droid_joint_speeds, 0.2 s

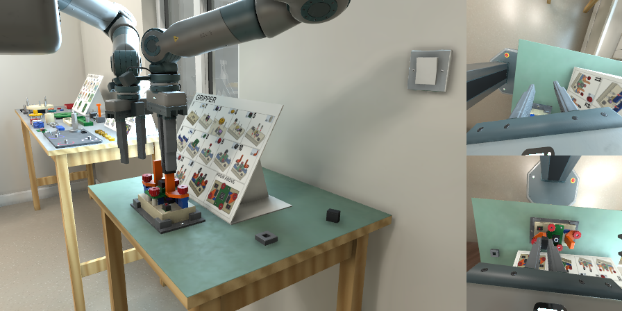R joints 79 18 -117 135 -120 77 -54, 330 -56 137, 0 0 -100, 6 100 0, 16. L joints 78 39 -126 138 -131 70 -140, 331 191 99, 0 0 -100, 94 34 0, 50. Torso joints 917. Base. Camera -1 -801 367, 55 80 -25, 83 -56 0

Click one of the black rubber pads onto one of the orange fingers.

[-0.04, -0.02, -0.02, -0.03, -0.05, 0.00, 0.01, 0.94, -0.01, 0.00, 0.00, 0.01, -0.02, 0.01, 0.01, 0.61, 0.001, 0.000, 0.000, 0.00]
